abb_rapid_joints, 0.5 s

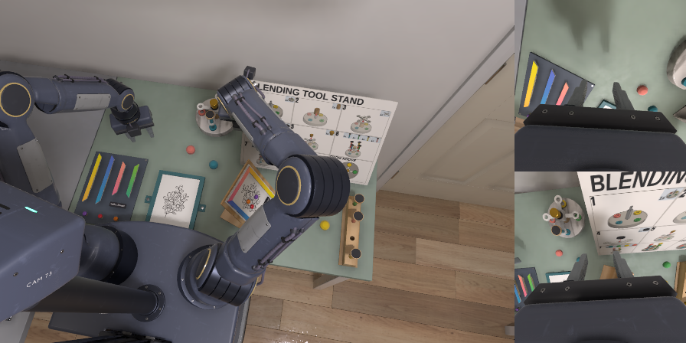R joints 10 22 30 107 -45 53 42, 474 -162 230, 27 0 -96, 0 -100 0, 47. L joints -16 38 -13 107 -19 38 47, 445 166 94, 0 0 -100, 44 -90 0, 48. Torso joints 542. Base. Camera -9 -276 1105, 36 6 -93, 17 -99 0
T_ROB_R: MoveAbsJ [10.1,22.2,30.2,107.2,-45.0,52.7,42.3], vmax, fine, tool0;
T_ROB_R: g_MoveTo 47.5;
T_ROB_L: MoveAbsJ [-16.4,38.4,-13.2,107.4,-19.2,38.4,47.1], vmax, fine, tool0;
T_ROB_L: g_MoveTo 47.6;
Set_torso [541.8];
Set_base [0.0,0.0,0.0];

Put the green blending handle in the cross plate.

T_ROB_R: MoveAbsJ [27.3,10.0,27.5,114.8,-34.7,45.1,18.7], vmax, fine, tool0;
Set_base [0.2,0.2,0.0];
